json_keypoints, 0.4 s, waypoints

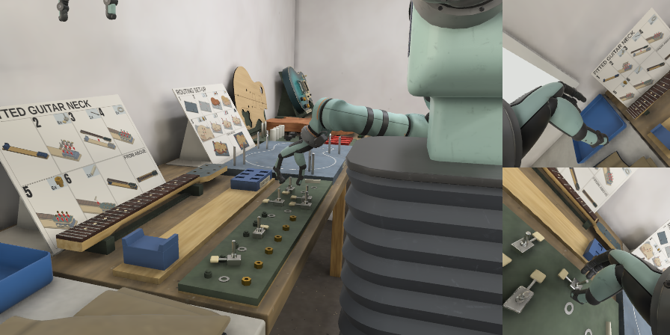R 335 -264 34, 0 0 -100, 100 -9 0, 33, tips 13 17 104, 18 62 105, 3 62 105. L 508 255 400, 0 0 -100, -100 0 0, 47, tips 13 2 104, 12 -80 105, 5 -36 62. Base. Camera 77 774 329, 32 -92 -24, -94 -33 0
{"right": {"points": [335.5, -263.7, 153.8, 309.2, -261.4, 33.8, 361.7, -266.3, 33.8], "thumb": [13.2, 16.9, 104.4], "index": [17.9, 62.0, 105.0], "middle": [3.0, 62.4, 104.8]}, "left": {"points": [508.4, 254.7, 519.9, 474.8, 254.6, 399.9, 542.2, 254.4, 399.9], "thumb": [12.7, 1.7, 104.3], "index": [12.3, -80.2, 105.2], "middle": [5.5, -36.4, 62.4]}, "base": [0.0, 0.0, 0.000]}

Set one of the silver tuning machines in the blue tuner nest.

{"right": {"points": [335.8, -264.5, 140.2, 313.0, -262.9, 20.2, 358.3, -266.7, 20.2], "thumb": [13.2, 20.0, 104.4], "index": [17.9, 60.4, 105.0], "middle": [4.1, 62.1, 104.7]}, "left": {"points": [508.6, 255.4, 520.2, 475.1, 254.5, 400.2, 542.4, 254.5, 400.2], "thumb": [12.8, 1.6, 104.4], "index": [12.4, -79.7, 105.2], "middle": [5.5, -36.4, 62.5]}, "base": [0.4, 0.4, 0.000]}
